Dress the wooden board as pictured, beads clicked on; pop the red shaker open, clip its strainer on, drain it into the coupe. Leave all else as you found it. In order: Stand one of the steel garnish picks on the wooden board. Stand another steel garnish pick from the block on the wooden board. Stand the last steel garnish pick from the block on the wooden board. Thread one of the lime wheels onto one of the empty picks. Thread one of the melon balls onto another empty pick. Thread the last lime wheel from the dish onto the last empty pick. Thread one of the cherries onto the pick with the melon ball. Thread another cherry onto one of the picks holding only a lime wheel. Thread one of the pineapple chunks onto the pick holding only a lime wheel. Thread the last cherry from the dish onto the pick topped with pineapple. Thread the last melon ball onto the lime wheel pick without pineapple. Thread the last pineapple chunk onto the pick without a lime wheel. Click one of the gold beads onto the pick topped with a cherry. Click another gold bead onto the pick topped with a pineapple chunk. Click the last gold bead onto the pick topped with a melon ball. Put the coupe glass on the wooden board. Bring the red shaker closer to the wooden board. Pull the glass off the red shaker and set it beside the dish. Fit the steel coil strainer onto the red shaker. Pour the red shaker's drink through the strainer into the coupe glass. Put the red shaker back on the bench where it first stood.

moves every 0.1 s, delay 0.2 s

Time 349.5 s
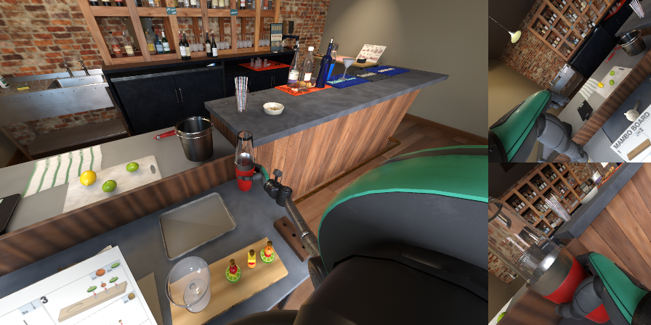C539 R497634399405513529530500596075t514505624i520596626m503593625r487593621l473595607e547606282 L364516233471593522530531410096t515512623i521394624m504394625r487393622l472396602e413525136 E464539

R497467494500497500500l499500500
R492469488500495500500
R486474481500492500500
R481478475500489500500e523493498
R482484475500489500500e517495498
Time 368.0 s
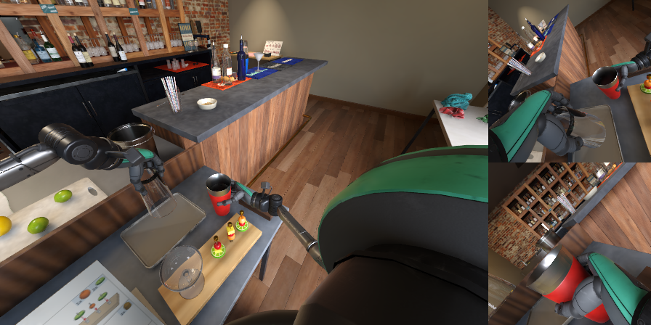C539 R473634364403512478478500597075t515506625i521597625m504593625r488593622l472593608e555606276 L430591338500600501478501402058t515489624i521418625m504414625r488419622l473420609e389544237 E464539

L460517476500503500500
L460517476500503499500
L459516477500503499500
L460517477500503500500e494502475
L461519477499503500500
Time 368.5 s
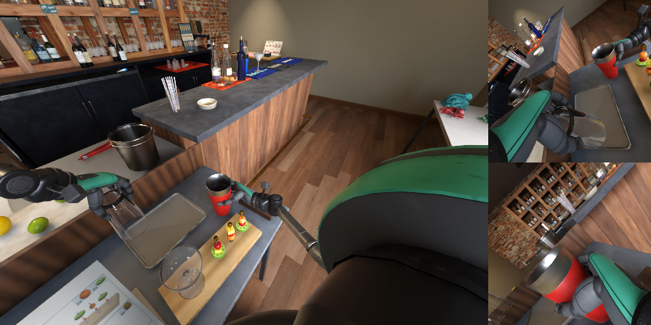C539 R473634364403512478478500597075t515506625i521597625m504593625r488593622l472593608e555606276 L408601325500600501473501404058t515489624i521418625m504414625r488419622l473420609e382548220 E464539

L463523478499503500500
L467528480500503500500
L475534485500503500500
L483537490
L492531496
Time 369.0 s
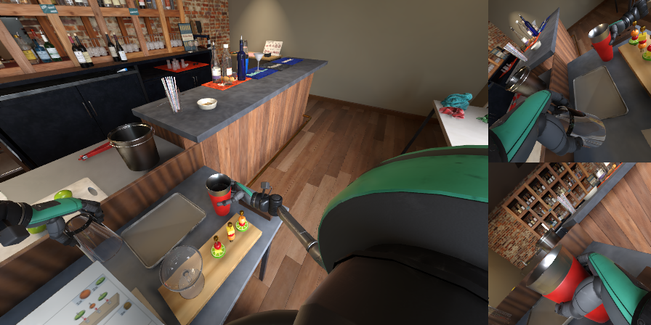C539 R473634364403512478478500597075t515506625i521597625m504593625r488593622l472593608e555606276 L387613313500600500467500405058t515489624i521418625m504414625r488419622l473420609e380552209 E464539

L498522498
L500510500t502475497
hold
hold
hold
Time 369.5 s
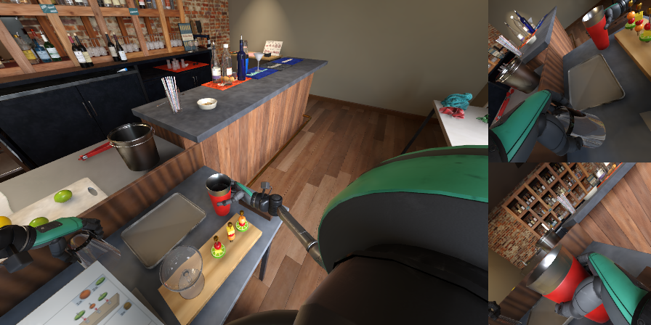C539 R473634364403512478478500597075t515506625i521597625m504593625r488593622l472593608e555606276 L383628311500600500466500406058t515489624i521418625m504414625r488419622l473420609e381558209 E464539

L501502500
L501505500
L501506500
L500504500501501500500
L500502500
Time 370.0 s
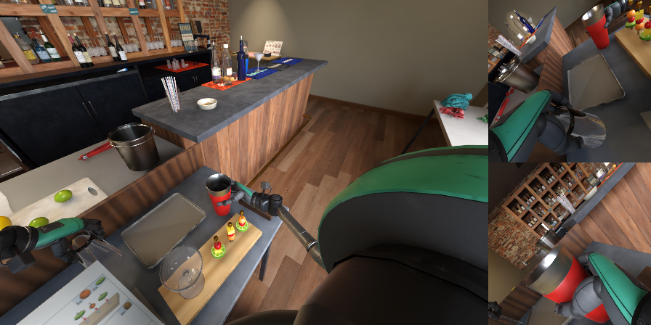C539 R473634364403512478478500597075t515506625i521597625m504593625r488593622l472593608e555606276 L383629311500600500466500406058t516489625i521418625m504414625r488420622l473420609e382558210 E464539

hold
hold
Lt500475496
L500499499
L500500499
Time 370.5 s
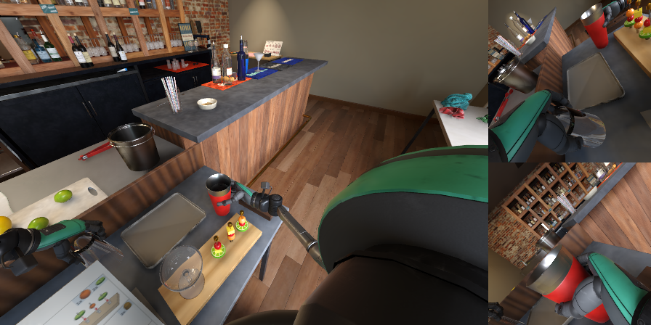C539 R473634364403512478478500597075t515506625i521597625m504593625r488593622l472593608e555606276 L383631311500600500465500406058t516489625i521418625m504414625r488420622l473420609e382559210 E464539

L500501500
hold
hold
hold
L500500499
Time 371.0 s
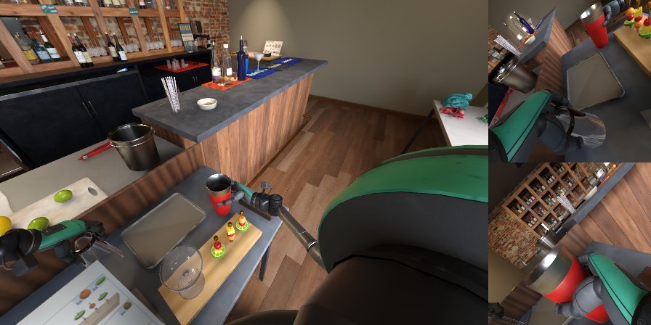C539 R473634364403512478478500597075t515506625i521597625m504593625r488593622l472593608e555606276 L383632311500600500465500406058t516489625i521418625m504414625r488420622l473420609e382560210 E464539

L500501499
L500501499
hold
hold
L500500500e498492503
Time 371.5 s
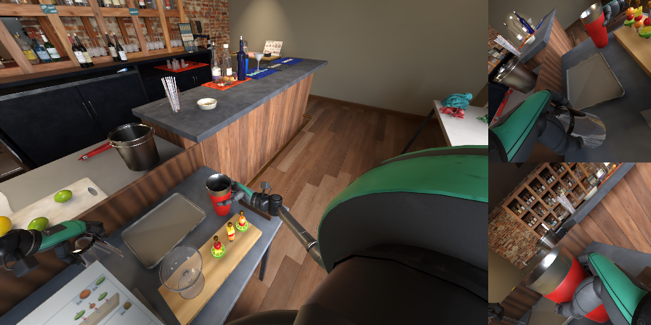C539 R473634364403512478478500597075t515506625i521597625m504594625r488593622l472593608e555606276 L383632311500600501465501406058t516489625i521418625m504414625r488420622l473420609e382560210 E464539

Le496485505
Rt500536494m501486500 Le495480506
Lt499475496m501507499e496482506
Le497482507
Le498483508
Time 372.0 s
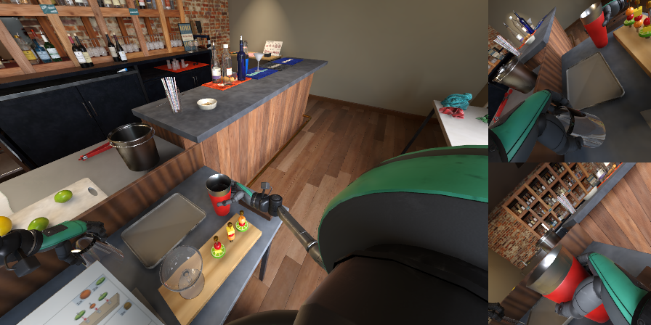C539 R473635364403512478478500597075t515506625i521597625m504594626r488593622l472593608e555606276 L383632311500600500465500406058t516489625i521418625m504414625r488420622l473420609e381555212 E464539

Le498482510
L500500500e499482510
Le500484508
hold
hold
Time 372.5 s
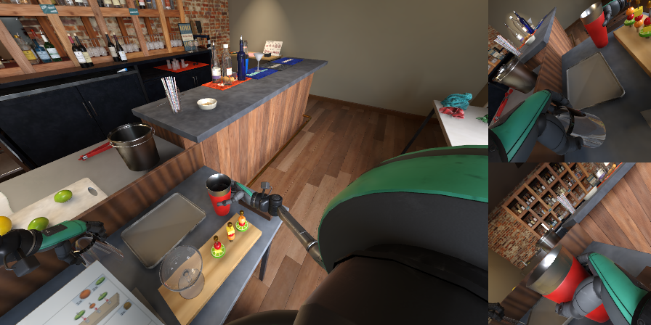C539 R473634364403512478478500597075t514506625i521597625m504594626r488593622l472593608e555606276 L383632311500600500465501406058t516489625i521418625m504414625r488420622l473420609e380545216 E464539

hold
Rt502536494m500486499 L500501500t499485498i499508499m500504499r501502500
Lt500497500i500501500m500501500r500501500
Lt500501500i500499500m500499500r500499500l500499500
Lt500501500i500499500m500498500r500498500l500498500
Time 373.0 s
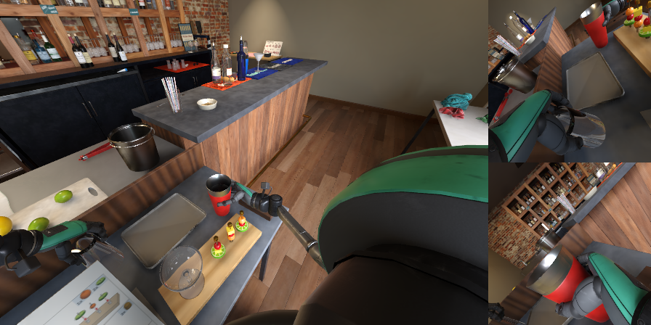C539 R473635364403512478478500597075t514506625i521597625m504594626r488593622l472593608e555606277 L383633311500600500465501406058t515489625i521418625m504414625r488419622l473420609e380543217 E464539

Lt500501500i500498500m500498500r500497500l500497500
Lt499502500i500498500m500497500r500497500l500497500
L499500500t499508500i500492500m500493500r500490500l500493500
Lt499513500i499486500m500489500r500486500l500488498
Lt500514499i499487500m500487500r500484500l500487496
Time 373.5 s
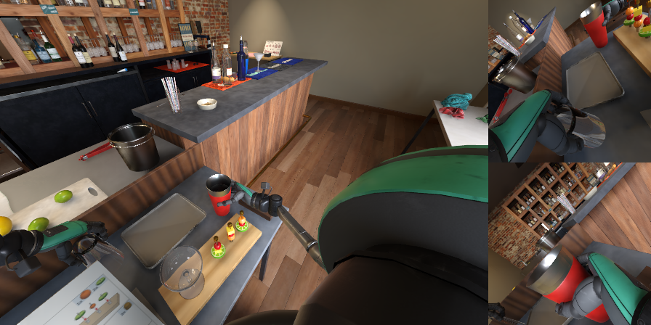C539 R473635364403512478478500597075t515506625i521597625m504594626r488593622l472593608e555606276 L383633311500600500465500406066t516493625i522413625m504410625r488416622l473417609e380543217 E464539

Lm500493500l500489495
Lm500498500
Lt500501500
Ll499496498
hold
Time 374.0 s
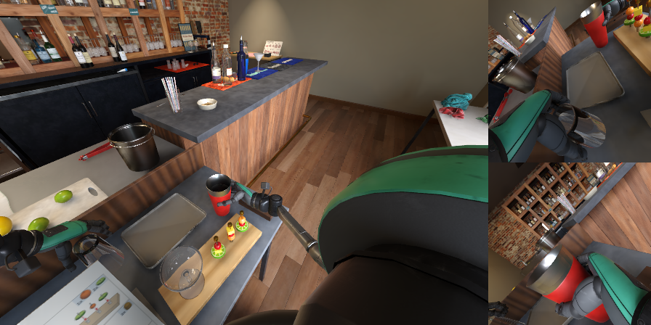C539 R473635364403512478478500597075t515506625i521597625m504594626r488593622l472593608e555606276 L383633311500600500465501406094t515508624i521399625m504398626r488398622l473403606e380543217 E464539

L500496499
L500487499
L499477499
L498468498500501499500
L495467495502502497500e497489486
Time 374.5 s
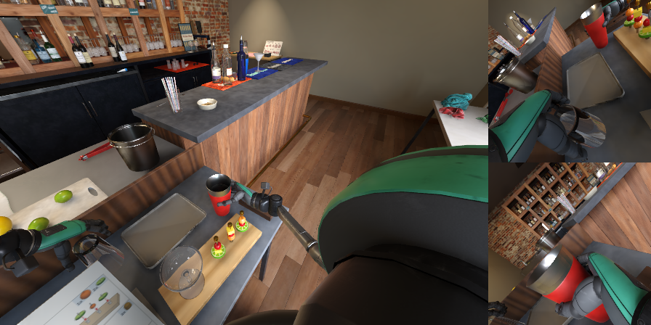C539 R473635364403512478478500597075t515506625i521597625m504594626r488593622l472593608e555606276 L383631311500600501465501406094t515508624i521399625m504398626r488398622l473402605e379542216 E464539

Re501501500 L490473492504504493500
L484480485505506491500
L475487474506505492500
L469488467505502495500e499503468
L470497463502498499500e499499471
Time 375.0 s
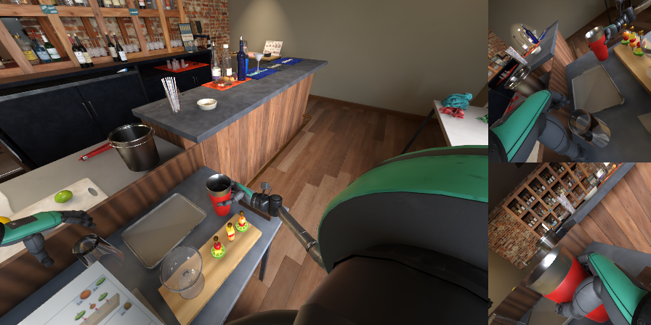C539 R473635364403512478478500597075t515506625i521597625m504594626r488593622l472593608e555606276 L379616307508600505461508408094t515508624i521399625m504398626r488398622l473402605e378540208 E464539

L473507462500496502500e500498473
L477521462498495501500
L481530464497496500500
L484538466497496499500
L486541469497497499500
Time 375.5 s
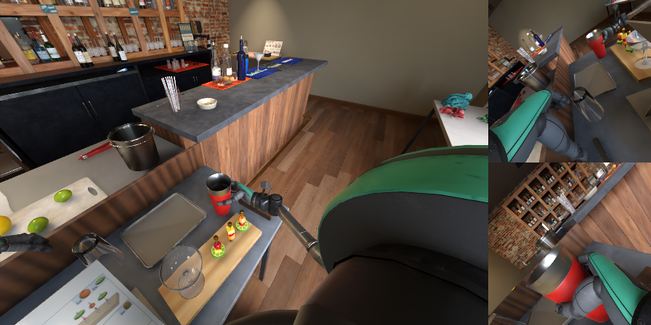C539 R473634364403512478478500597075t515506625i521597625m504594626r488593622l472593608e556606276 L364617288510599509464512408094t515508624i521399625m504398626r488398622l473402605e377541192 E464539

L488541473498497498500
L491537479498498498500
L495528487
Rt503536494 L498518494500499500500
L499508497
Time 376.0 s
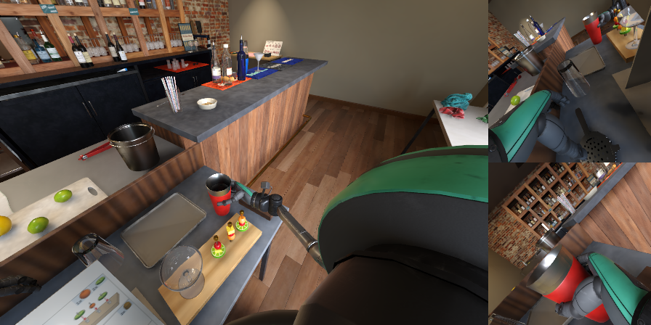C539 R473634364403512478478500597075t515506625i521597625m504594626r488593622l472593608e556606276 L357637273512599505469508405094t515508624i521399625m504398626r488398622l473402605e379549189 E464539

hold
L500500500
hold
hold
Lt500501500i499499500m500510500r500505500
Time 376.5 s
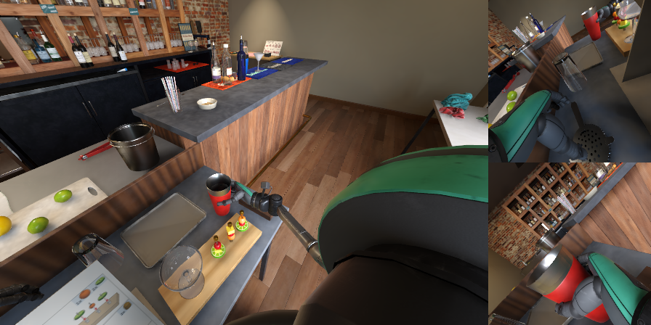C539 R473634364403512478478500597075t515506625i521597625m504594626r488593622l472593608e555606276 L356642271512599505470508405094t515508624i521399625m504398626r488398622l473402605e379551190 E464539

Lt500502499i497497499m500535489r500527497l501512504
Lt500504499i496496499m501552467r501552478l504543498
Li496497499m502543454r502552454l506558473
Lm502521462r502532453l504542453
Ll501514460
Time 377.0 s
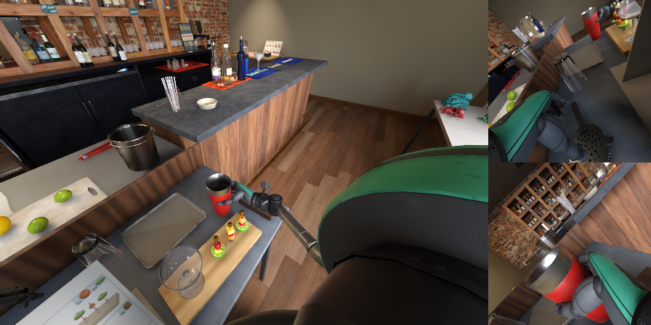C539 R473634364403512478478500597075t515506625i521597625m504594626r488593622l472593608e555606276 L356642271512599505470508405079t515510624i518396624m504435613r488429617l474420611e379551190 E464539

Lr501501490l500500479
Lm500500498l501500496
L500501500t500492501i500504501m500500499r500499496l501500497
L500503499t500489501i500509501
L500507498t500487501i500511501
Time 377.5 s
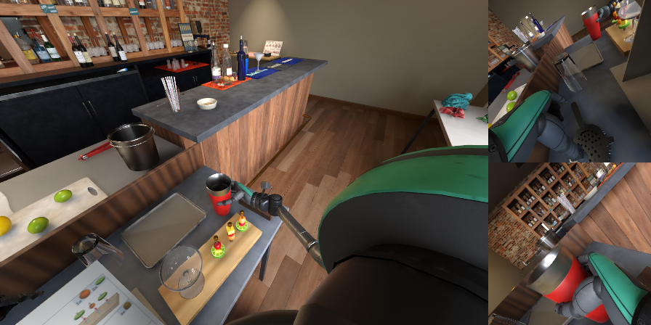C539 R473634364403512478478500597075t515506625i521597625m504594626r488593622l472593608e555606276 L356642271512599505470508405071t515512623i515395624m506456575r490460570l479462562e379551190 E464539

L500510497499499500500t500488500i500513500e503509499
L500512497t500488500i500513500
L500513497t500487500i500513500
L500512499t500487500i500513500
L501511499t500489500i500512500
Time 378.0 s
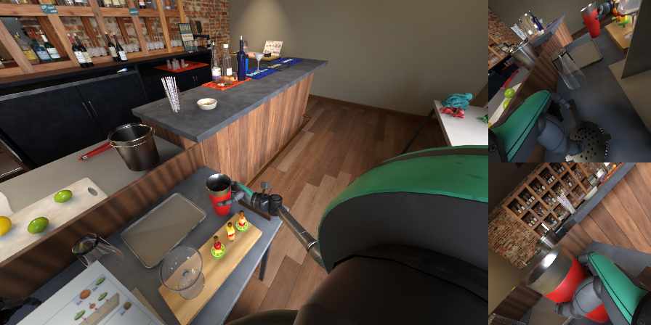C539 R473635364403512478478500597075t515506625i521597625m504594626r488593622l472593608e555606276 L356648270512599504471507405041t515492624i516414625m506456574r490460566l479461560e380555191 E464539

L500509499t500491500i500512500e503509500
L500507500t500492500i500511500e503509500
L500505500t500491500i500510500e502507501
L500504500t500491500i499505500e502505500
L500505500t500496500i500503500
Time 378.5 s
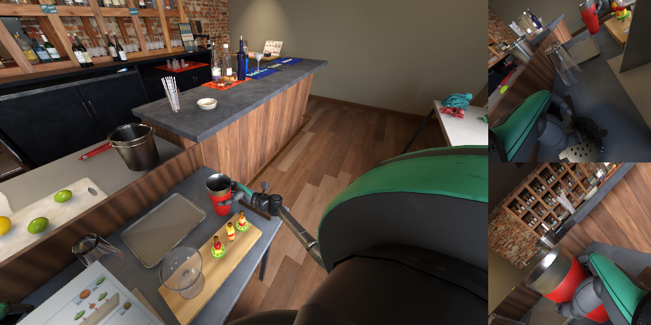C539 R473634364403512478478500597075t515506625i521597625m504594626r488593622l472593608e555606276 L356652270512599504471507405016t515476625i516433625m506456574r490460566l479461560e381559192 E464539

L500505500t500500499
L500503499t500494498i501508498m500500499r500500499l500499499
Lt500499500i500501500m499500500
L500500500501500500500t501493499i501506498m500500499r500500499
Lt501488496i502511496m500500497r500500497l500500497
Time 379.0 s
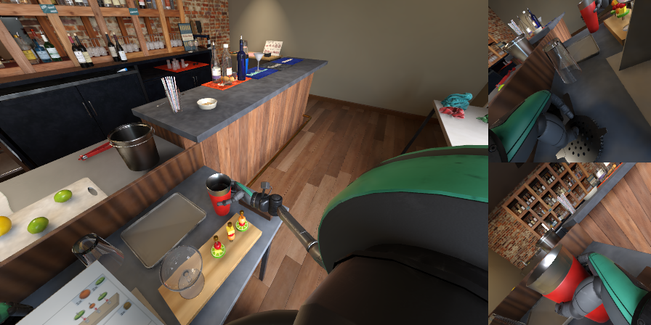C539 R473634364403512478478500597075t515506625i521597625m504594626r488593622l472593608e555606276 L356655269512599504471507405007t515470624i516439625m506456574r490460566l479461560e382561192 E464539

Lt500501501i499497501m500500501r500500501l500501501
Lr500500501
L500501500t499508503i498490503m500500502l500500502
L500502500t500503501i500497501
Lt499503500i500499500
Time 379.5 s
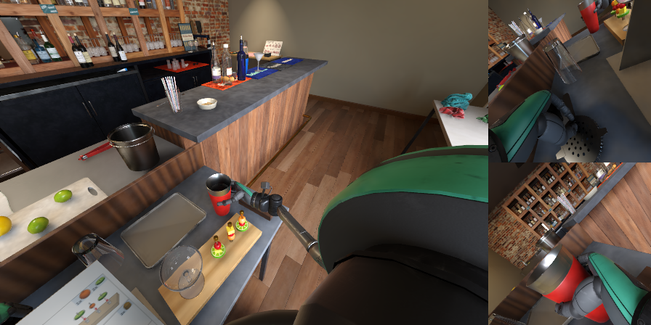C539 R473634364403512478478500597075t515506625i521597625m504594626r488593622l472593608e555606276 L356655270512599505471508405003t515466624i516440625m506456574r490460566l479461560e382561193 E464539

Lt499503500
hold
Lt499504501
L500501499
L500499499t499504501
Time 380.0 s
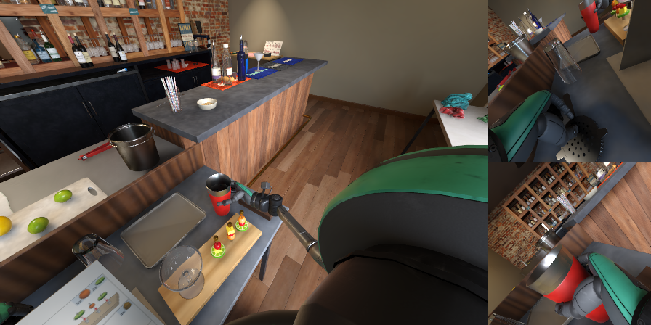C539 R473634364403512478478500597075t515506625i521597625m504594626r488593622l472593608e555606276 L356655270512599505471508405004t515467624i516438625m506456574r490460566l478461560e382561193 E464539

L500498499t499504501
hold
Rt501536494 Lt500499500
hold
hold
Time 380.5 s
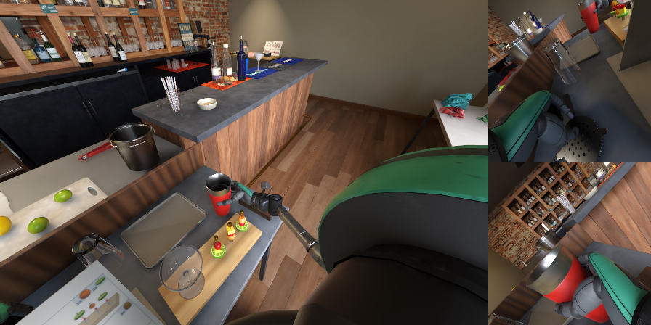C539 R473634364403512478478500597075t515506625i521597625m504594626r488593622l472593608e556606276 L356654270512599504470508405008t515471625i516438625m506456574r490460566l478461560e382561192 E464539

Lt500494500i500504500
Lt500494500i500505500
Lt500496500i500503500
Lt501494498i501505498m500500499r500500499l501500499
Lt500498500i500501500m500501500r500501500l501500500
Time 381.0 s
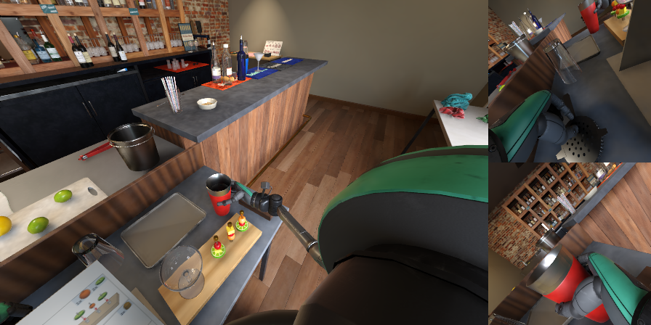C539 R473634364403512478478500597075t515506625i521597625m504594626r488593622l472593608e555606276 L356654270512599505471508405002t515466625i516441626m506456574r490460566l478461560e382561192 E464539

Lt500497499i500503499m500500499r500501500
L500500500t501494498i501506498m500500498r500500498l500500498
L500502500t500501500i500500501m500499500r500499500l500500501
L500504500i500496501m500500501l500500501
Lt500498500i500501500m500500501r500500501l500500501
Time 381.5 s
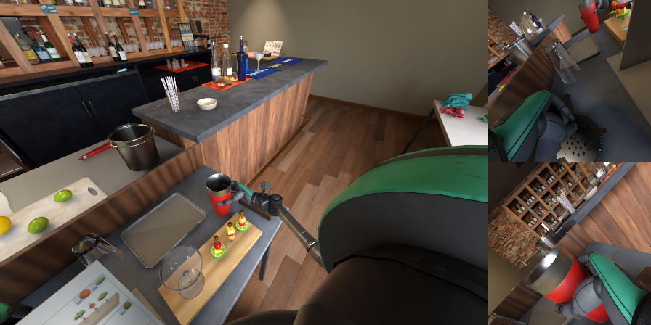C539 R473634364403512478478500597075t515506625i521597625m504594626r488593622l472593608e555606276 L356654270512599505471508405000t515460624i516446624m506456573r490460565l479461559e382561192 E464539

Lt500501501i500499500m500500501
Lt499502501
hold
Lt499502500i500504500
hold
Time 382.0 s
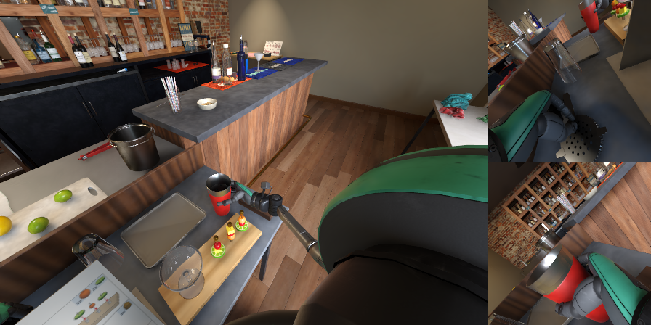C539 R473634364403512478478500597075t515506625i521597625m504594626r488593622l472593608e555606276 L356655270512599505471508405000t516461624i516444625m506456574r490460566l479461560e382562193 E464539

Li500505500
Lt500497499i501503498
Lt500491497i501508496m500500497r500500498l500500498
Lt501486495i502512494r500500497l501500497
Lm500500497r500500497
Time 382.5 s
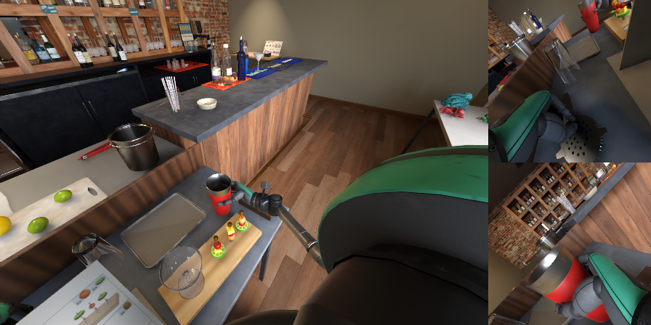C539 R473634364403512478478500597075t515506625i521597625m504594626r488593622l472593608e555606276 L356655270512599505471508405000t515461624i516447626m506456574r490460566l479461560e382562193 E464539

L501498500t501489496m500500497r500500497l501499497
L501491499i502513495m500500497r500500497
L500484500m500500497r500500497l500500498
L499481500i502512495m500500497r500500497l500500498
L500484500
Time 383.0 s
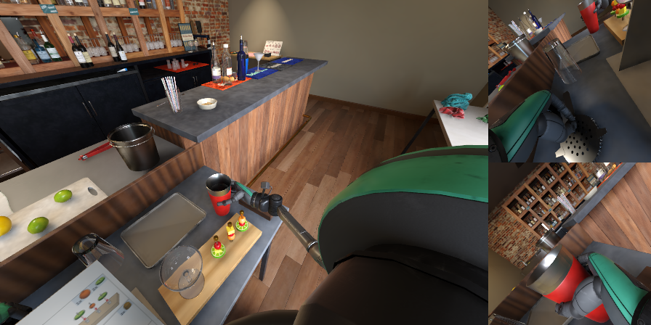C539 R473634364403512478478500597075t515506625i521597625m504594626r488593622l472593608e556606276 L356654269512599504470508405000t515459623i516447625m506456569r490460561l479460555e382561192 E464539

Lm500500497r500499498l500499498
hold
Lm500500497r500499498l500499498
hold
L500495500
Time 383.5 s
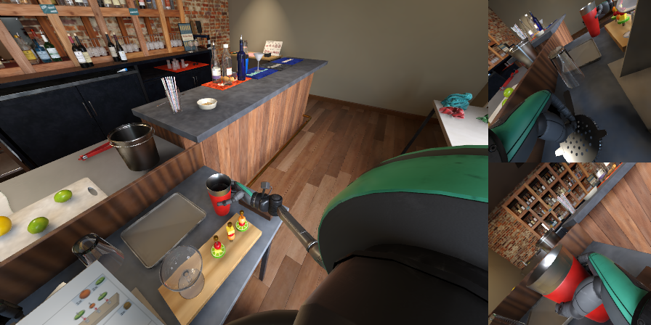C539 R473634364403512478478500597075t515506625i521597625m504594626r488593622l472593608e555606276 L356648269512599505471508405000t515459623i517447625m506456565r490459558l479459552e381558189 E464539

L501486500m500499499r499499499l500499499
L501474501
L503462502499499500500
L505454504r500498500
L508451506499499500500e499478486
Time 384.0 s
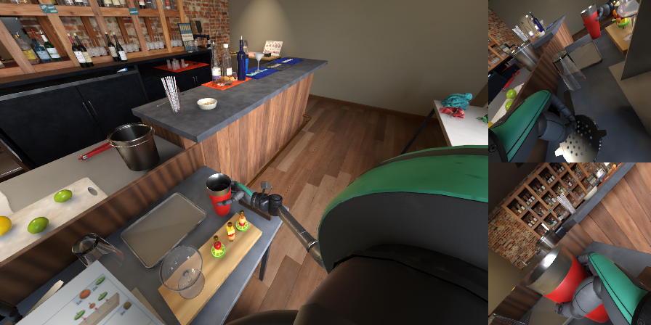C539 R473634364403512478478500597075t515506625i521597625m504594626r488593622l472593608e556606276 L357642270512599505471508405000t515459623i517447625m506455563r490458556l478458551e381555186 E464539

L511452509500499500500e500478487
L516455514500498500500
L522462519499497500500
L527468524499497500500
L531476528499496500500
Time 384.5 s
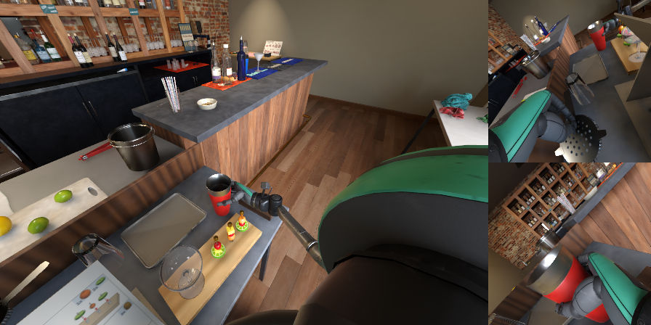C539 R473634364403512478478500597075t515506625i521597625m504594626r488593622l472593608e555606276 L362618274512599505473508404000t515459623i517447625m506455563r490457556l478458551e380544179 E464539

L535483531499496500500
L537489532500495500500
Rt503536495 L538492532500495500500
L538493532500495501500
L538493532500495501500e496497526
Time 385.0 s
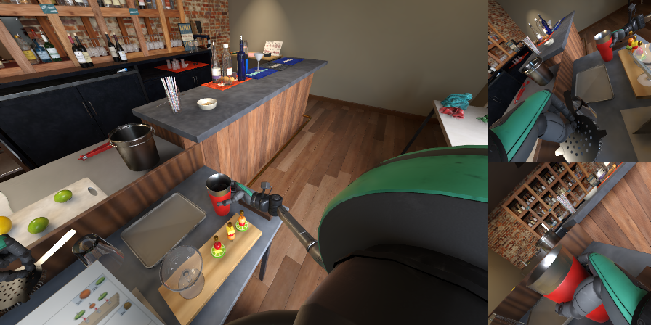C539 R473634364403512478478500597075t515506625i521597625m504594626r488593622l472593608e555606276 L381606291511599505481507402000t515459623i517447625m506455563r490457556l478458551e378542186 E464539

L538493531500494501500e497497531
L538494531499494501500e498497533
L539494531499494501500
L539493531500494501500t502488496
L539493531500494500500
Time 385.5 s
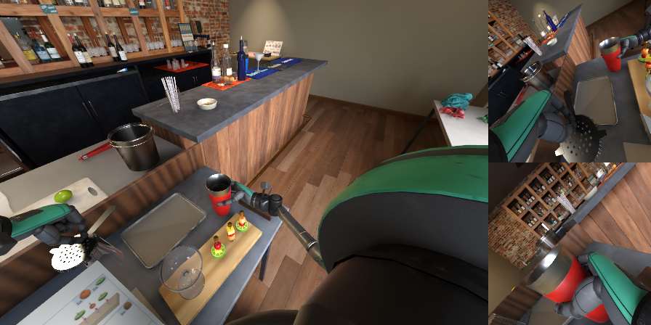C539 R473634364403512478478500597075t515506625i521597625m504594626r488593622l472593608e555606276 L399603306509599505490506401000t515459623i517447625m506455563r490457556l478458551e377541199 E464539

L539493531500494500500
L539494531500494501500
L539495531500495501500e514497545
L539495531499496501500e517498544
L538495531499496501500e520498543
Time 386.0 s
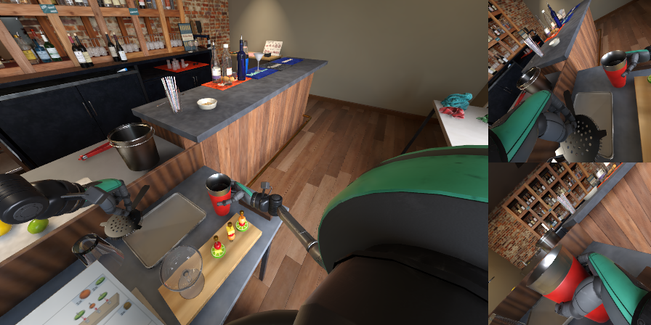C539 R473634364403512478478500597075t515506625i521597625m504594626r488593622l472593608e555606276 L423599325508600505501504400000t515459623i517447625m506455563r490457556l478458551e382542225 E464539

L538496531500497501500
L538497532
L538496533
L538498533
L538499533500501500500e535499534
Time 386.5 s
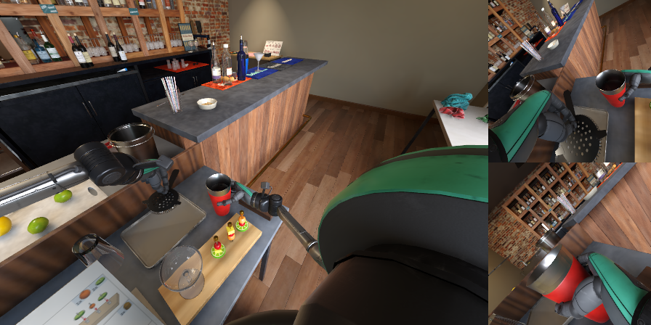C539 R473634364403512478478500597075t515506625i521597625m504594626r488593622l472593608e555606276 L441598340507600504505503400000t515459623i517447625m506455563r490457556l478458551e392542243 E464539

L537500533500502500500
L536500534500503501500
L537501534500503501500
L535503532501503500500
L531506528501503500500
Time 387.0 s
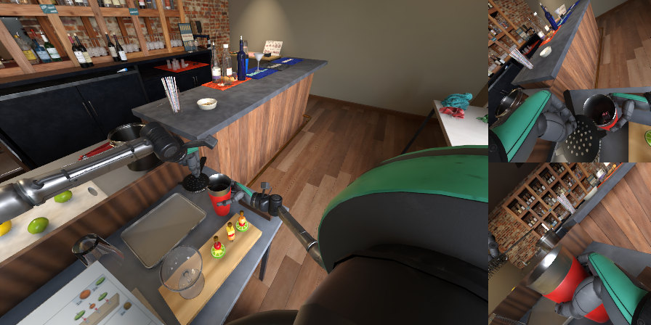C539 R473635364403512478478500597075t515506625i521597625m504594626r488593622l472593608e555606276 L461598358506600502503502400000t515459623i517447625m506455563r490457556l478458550e413543261 E464539

Rt501537494 L522508521
L512512512
L504513505t503488495i502511496
L500508501
hold
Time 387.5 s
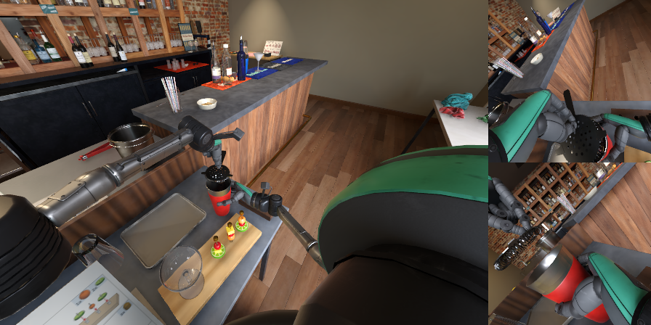C539 R473635364403512478478500597075t515506625i521597625m504594626r488593622l472593608e555606276 L475601371505600502499502400000t515459624i517447625m506455563r490457556l478458550e434546269 E464539

hold
hold
L498506500499500499500
L496513501498500498500
L496516501498500498500
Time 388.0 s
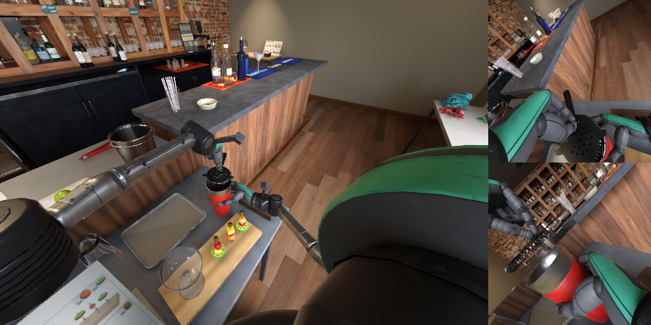C539 R473635364403512478478500597075t515506625i521597625m504594626r488593622l472593608e555606276 L476604371505600503499503400000t516459623i517447625m506455563r490457556l478458550e436547270 E464539

L497514500499500498500
L498512500
L499511500e503501500
L500507500502500500500
L499504499504500500500
